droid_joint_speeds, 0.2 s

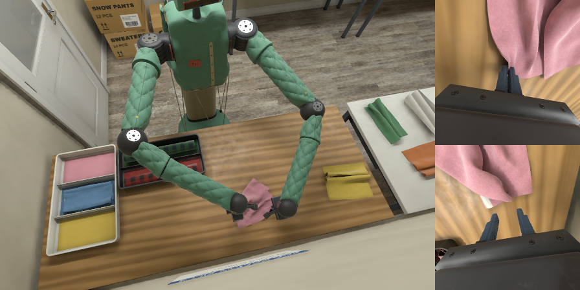R joints 95 18 -112 75 -80 71 -35, 917 -12 96, 0 0 -100, 100 -1 0, 40. L joints 77 30 -89 66 87 -88 -54, 938 212 25, -17 0 -99, -99 1 17, 4. Torso joints 686. Base. Camera 1075 -143 1272, -42 11 -90, 23 97 1

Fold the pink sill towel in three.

[-0.03, -0.05, 0.01, -0.11, 0.03, 0.04, -0.07, 0.64, 0.00, 0.00, 0.00, 0.00, 0.00, 0.00, 0.00, 0.96, 0.000, 0.000, 0.000, 0.00]
